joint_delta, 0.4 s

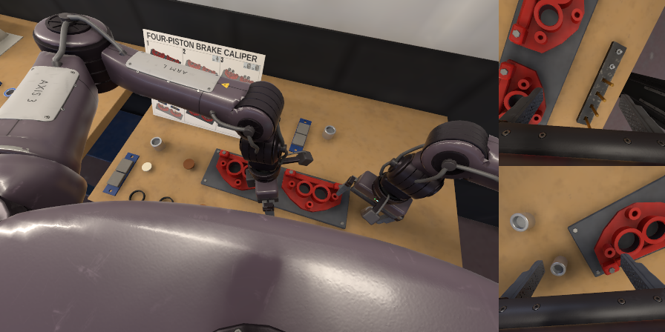R joints 83 72 -104 131 -76 -15 -2, 315 -261 127, 0 0 -100, 49 87 0, 110. L joints 85 22 -100 120 -72 -4 109, 288 -10 153, -14 -17 -98, -97 -20 17, 110. Torso joints 860. Base. Camera 116 9 689, 42 8 -90, 19 -98 0

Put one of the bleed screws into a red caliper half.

L559434413510507465486500
